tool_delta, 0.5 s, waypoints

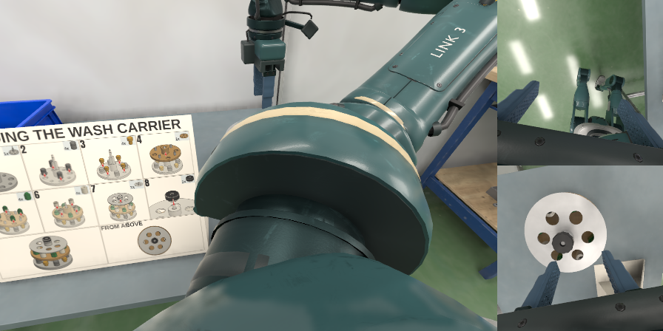R 31 216 476, 0 100 1, 23 1 -97, 60. L -376 69 -194, 0 100 0, 31 0 95, 110. Base. Head -72 42. Camera 476, 0 67 74, 100 0 0

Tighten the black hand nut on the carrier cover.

R495534473500501492500 L500500500 B500500500 E501500
